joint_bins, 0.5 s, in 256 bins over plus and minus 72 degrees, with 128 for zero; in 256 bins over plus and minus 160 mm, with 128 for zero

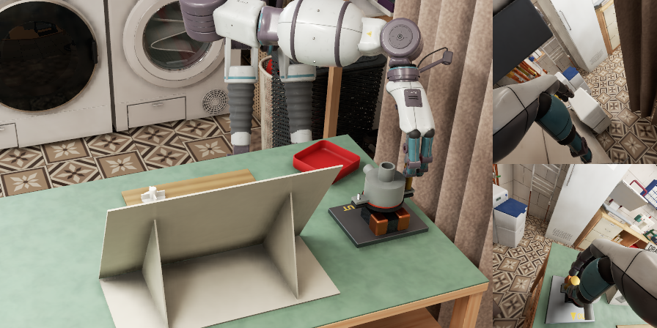R joints 93 7 -80 73 39 -79 71, 850 159 141, 0 2 -100, 100 -8 -1, 22, tips 22 36 153, 33 78 155, 9 79 155. L joints 35 46 37 87 49 -95 -27, 572 776 198, 0 0 -100, -100 0 0, 119, tips 21 13 152, 30 -130 154, 6 -130 154. Torso joints 514. Camera 2231 -368 1035, -84 11 -53, 12 99 2

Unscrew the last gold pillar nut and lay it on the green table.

129 138 127 131 153 163 68 3 130 147 121 127 118 125 127 120 124 128 128 128 128 128 128 128 255 128 128 128 128 128 128 128 128 128 128
